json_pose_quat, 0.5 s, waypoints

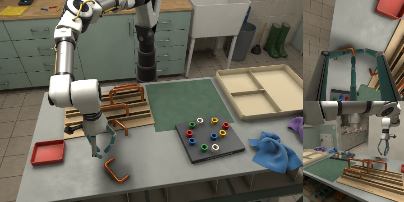R 263 -851 85, 0 0 -100, -41 91 0, 19, tips 0 -16 199, 14 8 199, -14 8 199. Base. Camera 647 -1203 814, -33 65 -69, 89 46 1
{"arm": {"position": [0.263, -0.851, 0.085], "rotation": [0.000, -0.212, 0.977, -0.001], "gripper": 0.019, "thumb": [0.000, -0.016, 0.199], "index": [0.014, 0.008, 0.199], "middle": [-0.014, 0.008, 0.199]}, "base": [0.000, 0.000, 0.000]}

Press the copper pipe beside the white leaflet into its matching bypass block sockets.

{"arm": {"position": [0.272, -0.856, 0.081], "rotation": [0.000, -0.426, 0.905, 0.002], "gripper": 0.026, "thumb": [0.000, -0.020, 0.199], "index": [0.017, 0.010, 0.199], "middle": [-0.017, 0.010, 0.199]}}
